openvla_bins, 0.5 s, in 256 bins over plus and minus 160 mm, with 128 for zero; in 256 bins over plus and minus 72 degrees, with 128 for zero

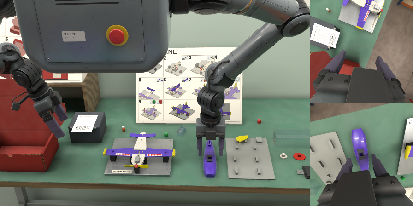R 191 165 1468, 6 86 50, -99 0 11, 60. L -308 73 1409, 39 78 49, 8 50 -86, 94. Base. Camera 1737, -5 -86 -50

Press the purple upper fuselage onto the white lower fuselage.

127 142 136 128 128 128 162 128 128 128 128 128 128 255 128 128 128
